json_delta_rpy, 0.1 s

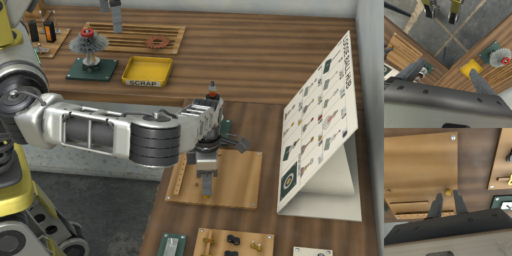R 419 -247 34, 0 0 -100, -36 -93 0, 27. L 319 121 324, 0 0 -100, 0 100 0, 110. Base. Camera 1 -1300 1046, 28 75 -60, 93 -36 -3

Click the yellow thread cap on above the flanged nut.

{"right": {"position": {"x": 0.1, "y": 0.1, "z": -5.1}}}
